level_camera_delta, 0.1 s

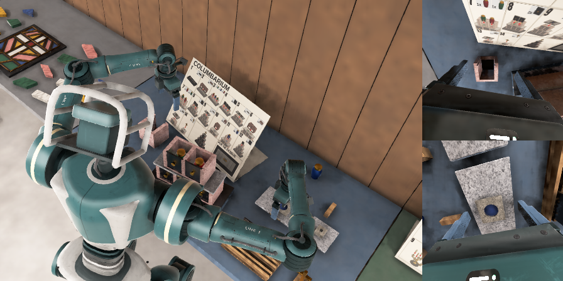R 306 1255 796, 0 100 0, -65 0 -76, 106. L -118 1117 1176, 0 100 1, 57 0 -82, 104. Base. Camera 1308, 3 75 66, 100 -4 0

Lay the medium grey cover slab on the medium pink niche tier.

R500515500501500501500 L500500500 B500500500
